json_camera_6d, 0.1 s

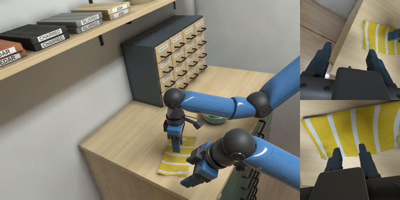R 110 182 946, 12 84 54, 29 -55 78, 35. L 121 222 736, -41 52 75, 32 -69 65, 70. Camera 1633, -15 -84 -52
{"right": {"position": [0.110, 0.182, 0.946], "rotation": [-0.948, -0.064, 0.311, 0.294, -0.545, 0.785], "gripper": 0.035}, "left": {"position": [0.121, 0.222, 0.736], "rotation": [-0.855, -0.505, -0.114, 0.318, -0.686, 0.654], "gripper": 0.070}}

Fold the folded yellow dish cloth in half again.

{"right": {"position": [0.092, 0.214, 0.911], "rotation": [-0.944, -0.040, 0.326, 0.294, -0.549, 0.783], "gripper": 0.038}, "left": {"position": [0.121, 0.222, 0.733], "rotation": [-0.856, -0.505, -0.114, 0.317, -0.686, 0.655], "gripper": 0.070}}
